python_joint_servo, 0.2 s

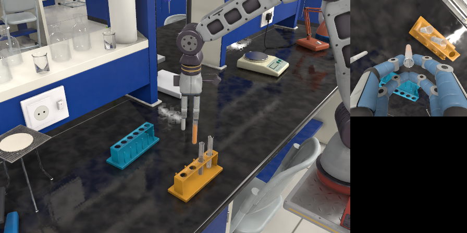R joints -26 18 107 0 55 -102, 709 216 1091, 0 -1 -100, -62 79 -1, 9, tips 19 -12 146, 18 13 146, -18 5 144, -18 -5 144. Torso joints 455. Base. Camera 140 970 1655, 55 -66 -52, -77 -64 0
arm.servo_j([-0.452, 0.310, 1.874, -0.008, 0.958, -1.776])
arm.gripper.move(0.009)
arm.move_thumb(0.019, -0.012, 0.146)
arm.move_index(0.018, 0.013, 0.146)
arm.move_middle(-0.018, 0.005, 0.144)
arm.move_ring(-0.018, -0.005, 0.144)
torso.move(0.455)
base.move(0.000, 0.000, 0.000)

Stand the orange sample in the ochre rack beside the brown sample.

arm.servo_j([-0.532, 0.306, 1.813, -0.008, 1.025, -1.680])
arm.gripper.move(0.000)
arm.move_thumb(0.018, 0.012, 0.133)
arm.move_index(0.018, -0.021, 0.126)
arm.move_middle(-0.018, -0.022, 0.127)
arm.move_ring(-0.018, 0.022, 0.127)
